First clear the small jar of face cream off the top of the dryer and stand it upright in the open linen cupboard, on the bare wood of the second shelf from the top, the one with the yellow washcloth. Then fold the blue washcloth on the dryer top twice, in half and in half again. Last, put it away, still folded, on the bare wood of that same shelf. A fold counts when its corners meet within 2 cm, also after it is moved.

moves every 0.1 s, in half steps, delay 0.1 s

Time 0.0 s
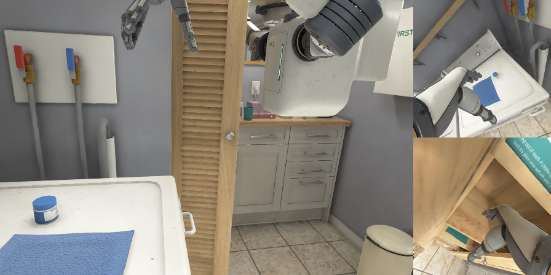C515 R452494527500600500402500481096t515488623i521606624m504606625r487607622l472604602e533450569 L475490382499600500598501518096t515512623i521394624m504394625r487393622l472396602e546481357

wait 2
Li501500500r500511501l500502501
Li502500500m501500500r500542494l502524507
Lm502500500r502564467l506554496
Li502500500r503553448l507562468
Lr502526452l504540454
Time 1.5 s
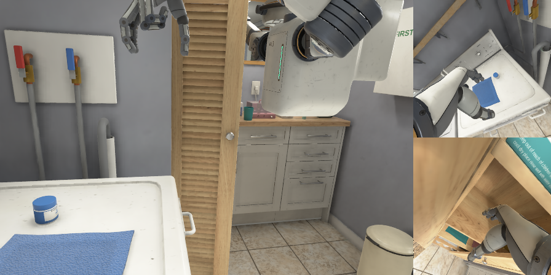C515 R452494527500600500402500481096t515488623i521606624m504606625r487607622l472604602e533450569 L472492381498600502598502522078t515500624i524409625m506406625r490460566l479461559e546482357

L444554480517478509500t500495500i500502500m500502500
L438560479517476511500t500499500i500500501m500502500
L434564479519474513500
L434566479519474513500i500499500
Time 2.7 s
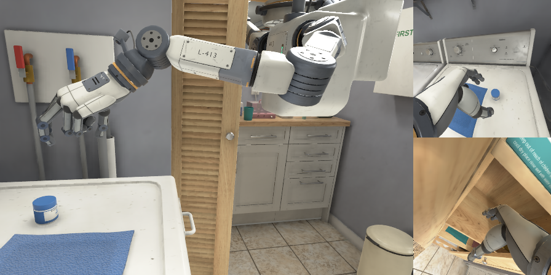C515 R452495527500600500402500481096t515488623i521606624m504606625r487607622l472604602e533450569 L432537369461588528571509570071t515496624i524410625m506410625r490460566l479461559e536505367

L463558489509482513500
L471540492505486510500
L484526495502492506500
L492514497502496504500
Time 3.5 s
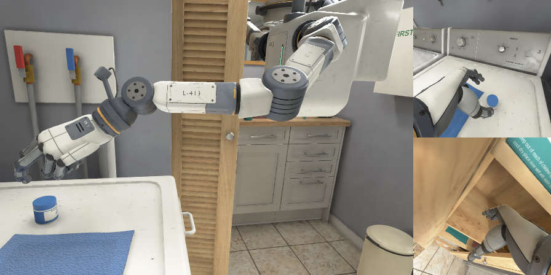C515 R452494527500600500402500481096t515488623i521606624m504606625r487607622l472604602e533450569 L424549366449582528560510579071t515496624i524410625m506410625r490460566l479461559e532511373

L494514500
L492524503i500505500m500505500
L488534505t500496500
L487544507t500487499i500507500m500506499r500500498l500500498
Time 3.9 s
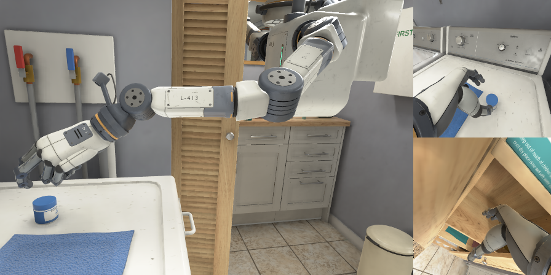C515 R452494527500600500402500481096t515488623i521606624m504606625r487607622l472604602e533450569 L422553367450582528561510579060t515490624i524415625m506415625r490460566l479461559e530512374

L487548507t500496500i500502500m500502500r501500500l500501500
L486544505t500502500i500499500m501500500r500500501
L486538505i500497500l500500501
L487530507t500505500
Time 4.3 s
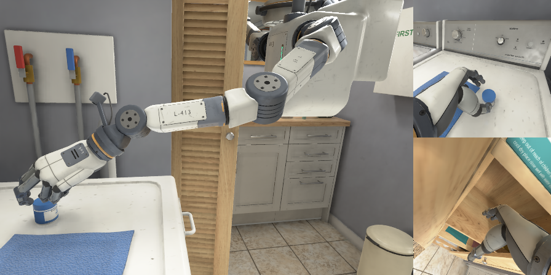C515 R452494527500600500402500481096t515488623i521606624m504606625r487607622l472604602e533450569 L419564368450582529561510579056t515487624i524417625m506417625r490460566l478461559e525514382

L487526507
L488524505
L490520505
L494514502
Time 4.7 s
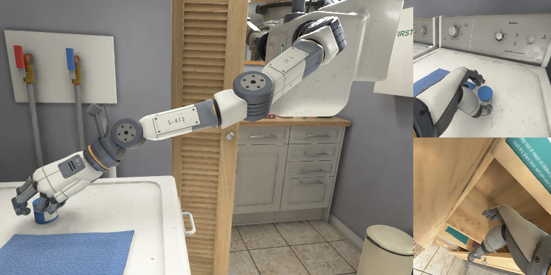C515 R452494527500600500402500481096t515488623i521606624m504606625r487607622l472604602e533450569 L417569370450582528561510579058t515489624i524417625m507417625r490460566l478461559e521514387

L496508502
L498504500
hold
hold
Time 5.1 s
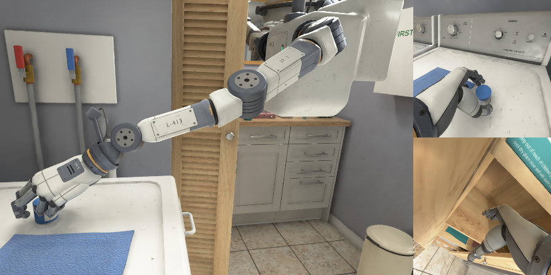C515 R452494527500600500402500481096t515488623i521606624m504606625r487607622l472604602e533450569 L416570370450582528561510579058t515489624i524417625m507417625r490460566l478461559e518513390

hold
Lt500494500i500505500m500505500
hold
Li500505500m500505500
Lt500496500i500505500m500505500
Lt500496500i500505500m500505500
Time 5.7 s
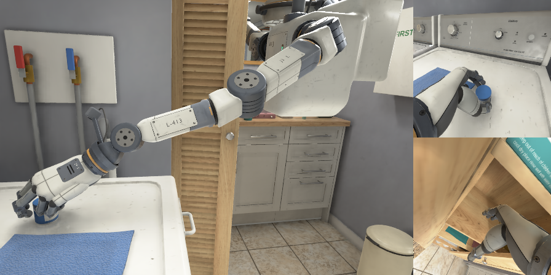C515 R452494527500600500402500481096t515488623i521606624m504606625r487607622l472604602e533450569 L416570370450582528561510579047t515484624i524422625m507422625r490460566l478461559e518513390

Li500505500m500505500
Lt500497500i500505500m500505500
Lt500497500i500505500m500505500
Lt500496500i500505500m500505500
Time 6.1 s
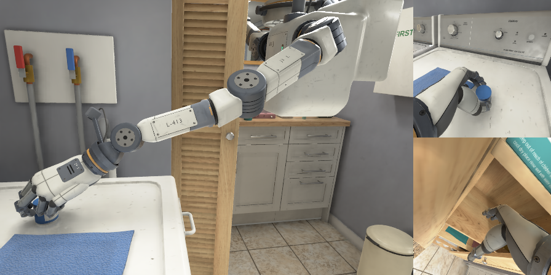C515 R452494527500600500402500481096t515488623i521606624m504606625r487607622l472604602e533450569 L416570370450582528561510579038t515480624i524428625m507428625r490460566l478461559e518513390

Lt500501500i500505500m499500500
Lt501485497i499507498m499507498r500500498l501500499
Lt502469491i498514496m499514495r500500497l501500497
Lt504456482i497519493m499520491
Lt504458483i498519494r500500497
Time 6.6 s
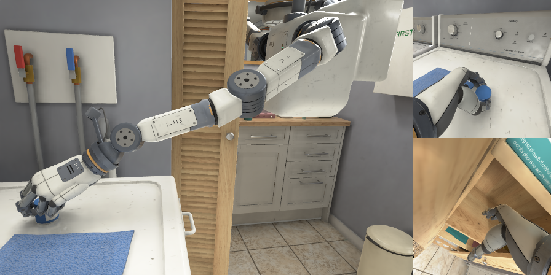C515 R452494527500600500402500481096t515488623i521606624m504606625r487607622l472604602e533450569 L416570370450582528560510579032t515478624i523431625m506430625r490460564l479461557e518513390

Lt504458483i498522493m500521491r500500497l501499498
Ll501499498
Lr500500497l501499498
Lt504458482i496520493l500500498
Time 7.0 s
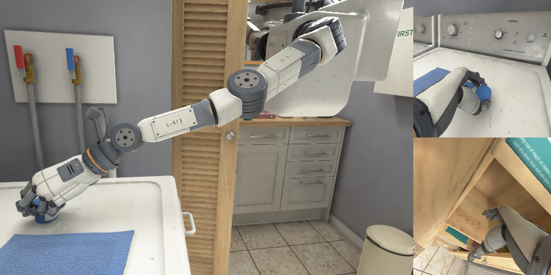C515 R452494527500600500402500481096t515488623i521606624m504606625r487607622l472604602e533450569 L416570370450582528561510579032t515478624i525432625m507431625r490460561l479460555e518513390

Li496520493r500499497l500500498
R500500506t500511501i500489501m500488500r500488500l500491504 L500498500
R501502516 L502492502r500499497l500499498
R504508530498504498500t500513501i500487501m500488500r500489500l500493504 L506480504
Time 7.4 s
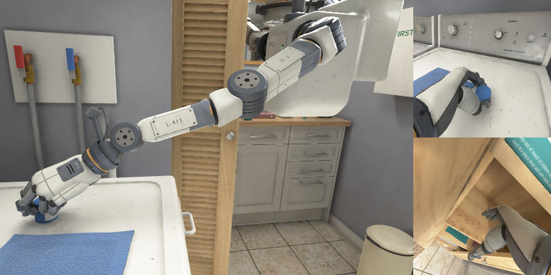C515 R452495529500600500402500481086t515496624i521596626m504597625r488597622l472597606e534451569 L416569370450582528561510579032t515478624i524432625m507430625r490459558l479460553e519514389

R507516540496508494500t500512500i500489500m500488500r500489500l501494503 L510468505498502502500
R509524541493512489500t500505501i500498500m500498500r500494500l501495503 L513458513498506500500t505458482r500499499l500499499
R511534537489518483500t501519500i500491500m500495500r500494500l501493502 L514458523500512498500e529492462
R515542531486522479500t500504500i500496500m500496500r500496500l500497501 L515460535500520498500e525486464
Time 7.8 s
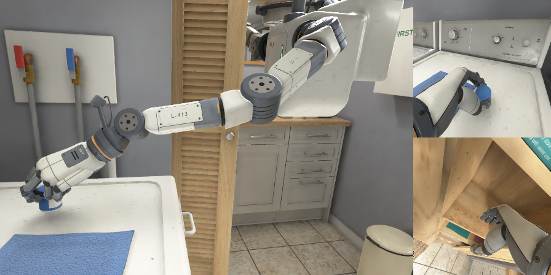C515 R455500537508600494401507490067t515507625i521589626m504590625r488589622l473591609e535457573 L419561373451582530564511576032t515478624i524432625m507431625r490458556l478458551e525514381

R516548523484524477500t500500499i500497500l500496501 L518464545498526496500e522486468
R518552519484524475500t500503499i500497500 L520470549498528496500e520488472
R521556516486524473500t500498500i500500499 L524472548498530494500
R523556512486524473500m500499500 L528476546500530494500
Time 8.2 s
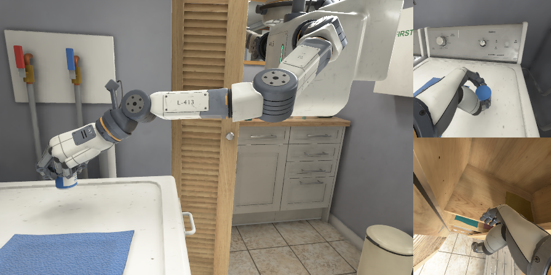C515 R458509541522596481403523504057t515512624i521584626m504585625r488585622l473587609e535461574 L423555382458584536576511564032t515478624i524432625m507431625r490458556l478458551e529512376

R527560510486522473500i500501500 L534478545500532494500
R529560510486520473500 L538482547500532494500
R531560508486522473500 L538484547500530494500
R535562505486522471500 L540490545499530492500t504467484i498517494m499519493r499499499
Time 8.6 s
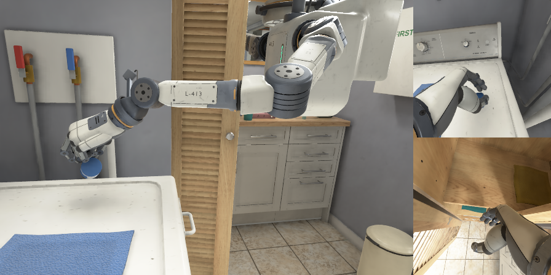C515 R466523542538585464413546517059t515510625i521584626m504584625r488585622l473587610e534467575 L432550394473586544591507542000t517450616i522444622m506447618r490458556l478458551e534509370

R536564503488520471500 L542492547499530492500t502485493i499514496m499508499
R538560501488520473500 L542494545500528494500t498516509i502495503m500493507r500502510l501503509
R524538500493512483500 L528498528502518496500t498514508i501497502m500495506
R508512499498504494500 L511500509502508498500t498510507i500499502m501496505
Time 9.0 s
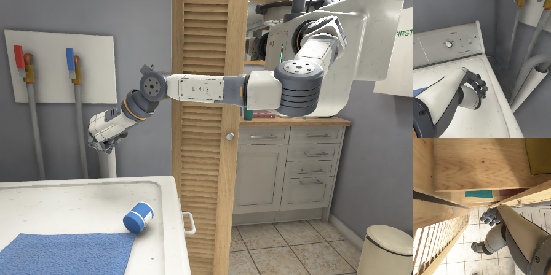C515 R473534542547574452425562523059t515510625i521584626m504584625r488585622l473587610e534471576 L440549402485587547597503525000t517454620i524443624m505447622r490459560l479460555e536508368

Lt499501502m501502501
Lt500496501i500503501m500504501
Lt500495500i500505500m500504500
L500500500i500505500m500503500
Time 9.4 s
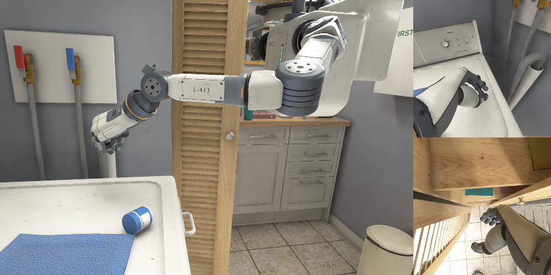C515 R473535542547574451426563523059t515510625i521584626m504584625r488585622l473587610e534472576 L440549403486587548597503523000t515459625i524444626m506448626r490460566l479461560e537508367

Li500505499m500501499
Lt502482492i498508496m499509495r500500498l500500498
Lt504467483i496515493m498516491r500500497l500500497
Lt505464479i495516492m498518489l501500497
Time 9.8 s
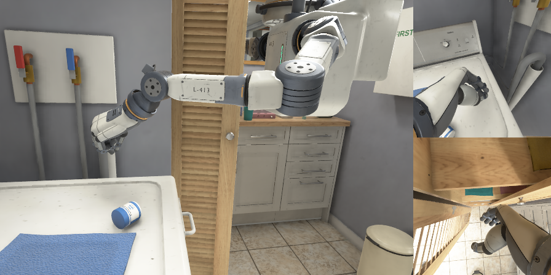C515 R473535542547574451426563523059t515510625i521584626m504584625r488585622l473587610e534472576 L440549403486587548597503523000t515455624i524448625m506449625r490460565l479461559e537508367

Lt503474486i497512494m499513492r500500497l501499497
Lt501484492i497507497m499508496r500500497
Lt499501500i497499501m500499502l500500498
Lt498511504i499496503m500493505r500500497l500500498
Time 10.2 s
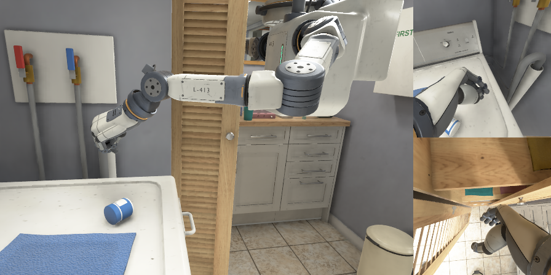C515 R473535542547574451426563523059t515510625i521584626m504584625r488585622l473587610e534472576 L440549403486587548597503523000t516443619i525451623m505458620r490460561l479460556e537508367

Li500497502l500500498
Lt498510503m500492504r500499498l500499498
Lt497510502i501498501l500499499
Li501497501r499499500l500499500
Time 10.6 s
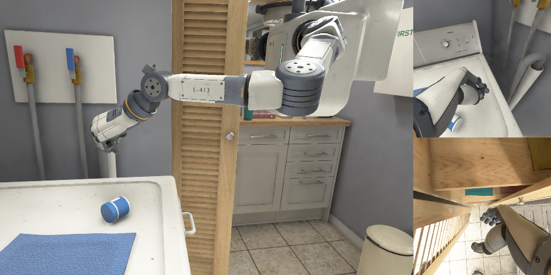C515 R473535542547574451426563523059t515510625i521584626m504584625r488585622l473587610e534472576 L440549403486587548597503523000t516445619i525450625m505459620r490459559l479460553e537508367

Lm499491505r500499501l500500501
L502500498t496513503i502493502m499488506r500500501
L504500494498496498500t496528505i504479504m499473509r500500503l501501502
L505502488496490498500t496543505i504465504m499457509r500500504l501502503
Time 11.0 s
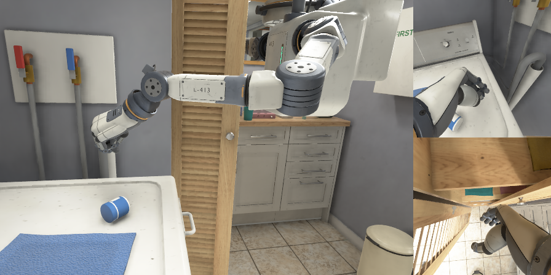C515 R473535542547574451426563523059t515510625i521584626m504584625r488585622l473587610e534472576 L441549402486587547597502523000t515447618i525450625m505459619r490459560l478460554e537508367

L509502481494486496500t495547503i503469502m498455507r500500504l501502503
L514504473494480494500t499530499i499479499m500475499r500499503l500501503
L517504465491474493500t501514499i498489498m501489498r500500502
L519504460489470493500t501504501i497494498
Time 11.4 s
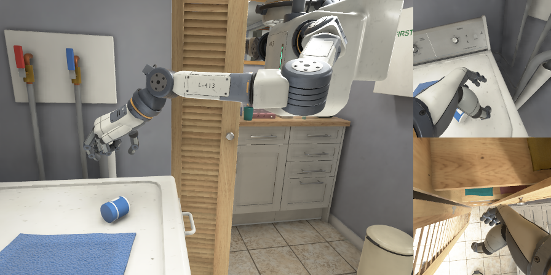C515 R473535542547574451426563523059t515510625i521584626m504584625r488585622l473587610e534472576 L443550397483589542593501536065t512494622i528414629m503414626r490459564l479462558e539507366

L521506458487470493500t501501501i498499498m502498499r500501501l500500501
L521506458489470493500t501500501i498501499r500501501
L519508458489468491500t501500501l500499501
L517510459489468491500
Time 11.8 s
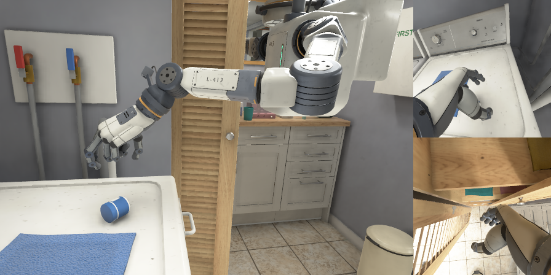C515 R473535542547574451426563523059t515510625i521584626m504584625r488585622l473587610e534472576 L447551387480593530583500556070t513496623i525411626m506411625r490460565l479462559e542506364

L515514461489468493500i499500499
L513516461491468493500t501499500
L511518463491470491500t501499501i499500499m501501500
L509518467493472491500
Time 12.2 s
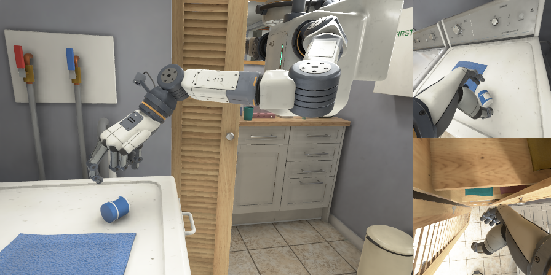C515 R473535542547574451426563523059t515510625i521584626m504584625r488585622l473587610e534472576 L451555377480597517565500576069t514495624i524412626m506411625r490460566l479461559e541508365

L508516473496476494500
L507512481496482496500
L505508488496488496500
L502504494
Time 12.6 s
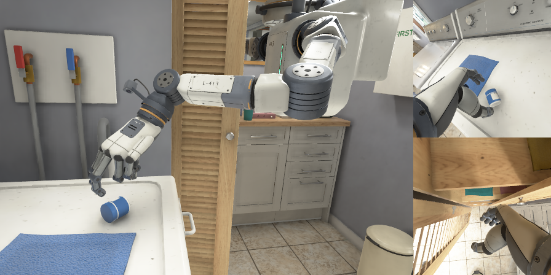C515 R473535542547574451426563523059t515510625i521584626m504584625r488585622l473587610e534472576 L452558373482598512553500585069t515495625i524412625m507412625r490460566l479461559e540509366

hold
hold
L498506500t500497500i500503500m500503500
L496514502t501491500i500505500m500505500
L496526504t500497500i500503500m500502500
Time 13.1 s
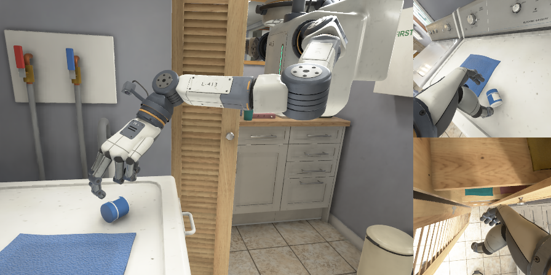C515 R473535542547574451426563523059t515510625i521584626m504584625r488585622l473587610e534472576 L452558372482598511553500585068t515495625i524412625m507412625r490460566l479461559e539509367

L494534504t501489499i499506500m500506499r500500499l500500499e493508509
L493540507t500502500i500499500m500499500r500500501l501500500e489510511
L491542507
L494538504l500500501
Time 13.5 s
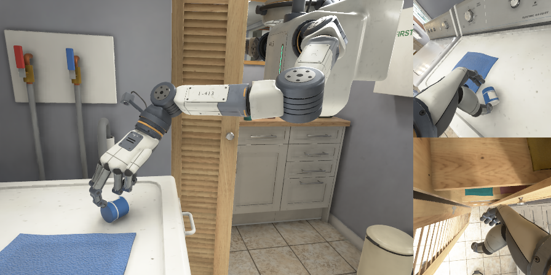C515 R473535542547574451426563523059t515510625i521584626m504584625r488585622l473587610e534472576 L450566373482598511553500585056t515487625i523417625m507417625r490460566l479461559e538512369

L496528502i500499500
L496518502
L498512502
hold
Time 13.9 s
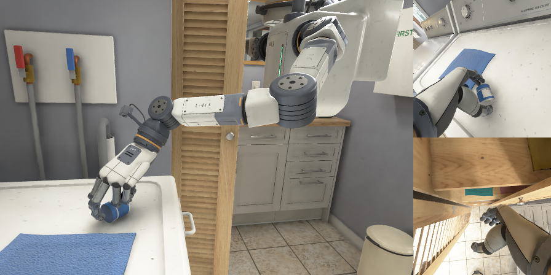C515 R473535542547574451426563523059t515510625i521584626m504584625r488585622l473587610e534472576 L449572374482598511553500585062t515491625i524415625m507415625r490460567l478461560e537514371

hold
hold
Lt500496500i500505500m500505500
hold
Li500505500m500505500
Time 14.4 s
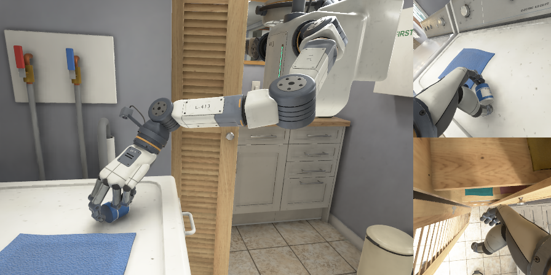C515 R473535542547574451426563523059t515510625i521584626m504584625r488585622l473587610e534472576 L449572374482598511553500585056t515489625i524418625m507418625r490460567l478461560e537514371

Lt500496500i500505500m500505500
Li500505500m500505500
Lt500496500i500505500m500505500
Lt500496500i500505500m500505500
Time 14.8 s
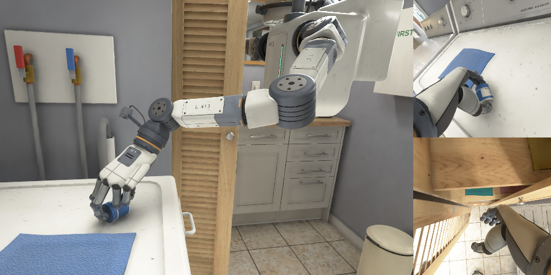C515 R473535542547574451426563523059t515510625i521584626m504584625r488585622l473587610e534472576 L449572374482598511553500585046t515485625i524424625m507424625r490460567l478461560e537514371

Lt500496500i500505500m500505500
Lt500499500i500505500m500505500
Lt500494499i500502499m500502499r500500499
Lt501481496i499507498m499507497r500500497l501500498
Lt502469492i499512497m499511496
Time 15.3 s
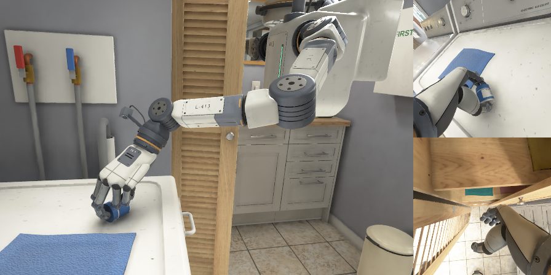C515 R473535542547574451426563523059t515510625i521584626m504584625r488585622l473587610e534472576 L449572374482598511553500585042t515484625i524427625m507427625r490460566l478461560e537514371

Lt503468491i498515497m499514496r500500497l501500497
Lt503468491i498517496m500516495r500500497l501500497
hold
Lr500500497l500500498
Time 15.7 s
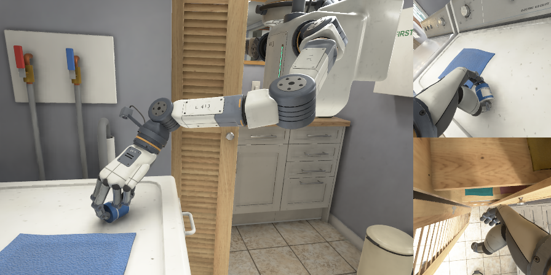C515 R473535542547574451426563523059t515510625i521584626m504584625r488585622l473587610e534472576 L449572374482598511553500585039t515481624i523427625m506427625r491460563l479461557e537514371

Lr499500497l500500498
Rt500499500i500501500
Rt500494500i501507501m500503500r500493499l500499500 Li499516496r500499497l500499498
Rt500487500i502514501m501511501r501473489l502482499
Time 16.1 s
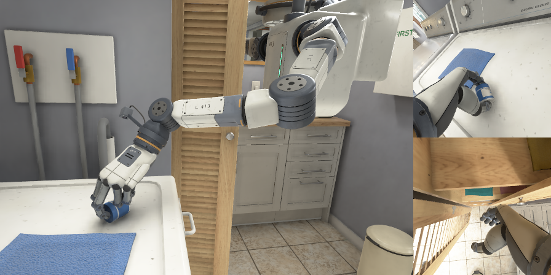C515 R473535542547574451426563523060t515509625i521585626m504584625r488585622l473587610e534472576 L449572374482598511553500585039t515481624i523428625m507427625r490460559l479460554e537514371

Rt500482499i502518499m502518500r502457465l505460486
Rt500483498i502512498m502518499r502464450l506454462 Lr499499498l500499498
Ri501508498r502482457l504472453
Rr501497477l501492465
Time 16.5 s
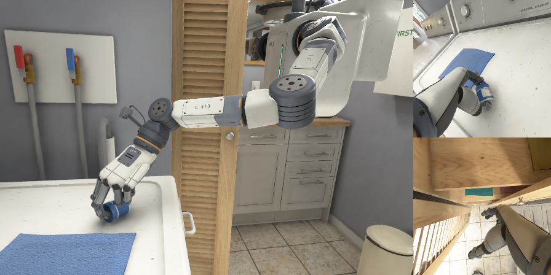C515 R473535542547574451426563523096t515490624i523603625m506603625r490541580l479541586e534472576 L449572374482598511553500585039t515481624i524428625m507427625r490459557l478459552e537514371

Rm500502500l500500487 Lr500498499l500499499
Rr500500498l501500496
R502502500500502498500t500511501i500488501m500487500r500500499l501500498 L500496500
R508506499498504494500m500487500 L500486502
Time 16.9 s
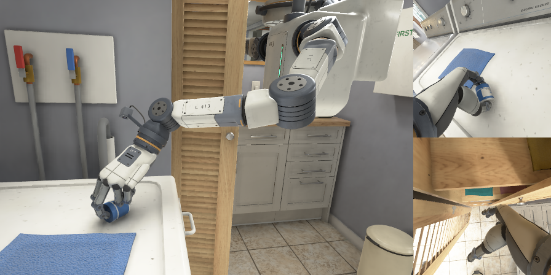C515 R473535542547574451426563524096t515488623i524606624m506606625r490540567l479538562e534472576 L449572374482598511553500585039t515481624i524428625m507427625r490457556l478458551e537514371

R516514499497508488500t500514501i500487500m500488500 L500474504
R524522500497512482500t500510500i500496500m500495500l500500499 L499466510502502504500
R532530499494516478500t500504500i500495500m500495500 L495464516505508508500
R538534497492520475500t500501500i500499500m500499500 L492464521505512510500
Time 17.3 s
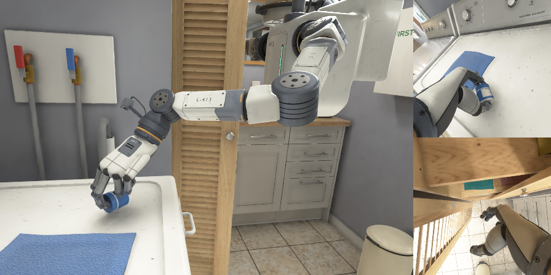C515 R477538542551567446435571527073t515504624i524592625m506592625r490540566l479539560e534473576 L449567376480597512554500584039t515481624i524428625m507427625r490457556l478458551e537513370

R542534495494522470500t500509500i500493500m500495500r500500499l500500499 L490468525505514512500
R544534494493522468500t500502500i500498500m500497500r500501500l500501500 L490476529505516514500
R546534494493522468500t500511500i500494500m500494500r500500499l500500499 L492484531507518513500
R546532494494522470500t500497500i500501500m500499500r500500501l500500501 L495488533507518513500
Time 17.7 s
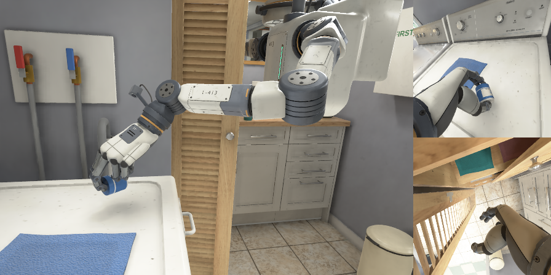C515 R488546540554550433461586532063t515509625i524586625m506587625r490540566l479539559e534476576 L447560383472594520564503577039t515481624i524428625m507427625r490457556l478458551e540512367

R544530492494522470500 L499490534507518513500
R544528492493522468500t500495500m500502500 L501492534507520513500e517494489
R545528490493522468500 L505494536509520511500
R543528490496522470500 L509496537509520511500
